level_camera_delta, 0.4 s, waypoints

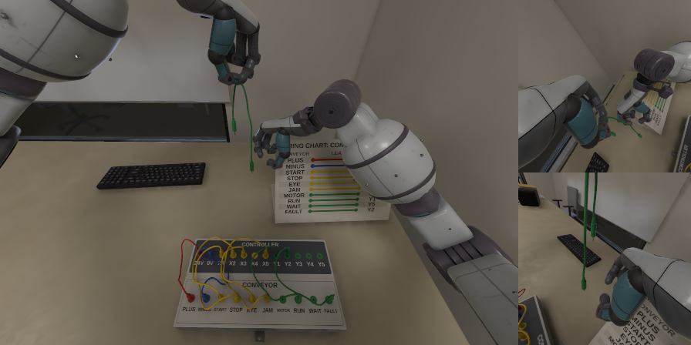R 17 381 427, -31 93 -20, -56 0 83, 12, tips 24 35 133, 26 81 135, 9 54 93. L -43 152 419, 0 100 0, -58 0 -81, 0, tips 24 -48 134, 28 -65 135, 9 -56 79. Base. Head 0 45. Camera 628, 0 71 71, 100 0 0

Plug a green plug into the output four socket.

R500499500501501499500t500499500i501500500m500500500 L499499500500500500500t500496498i500503499m500500500 B486502500
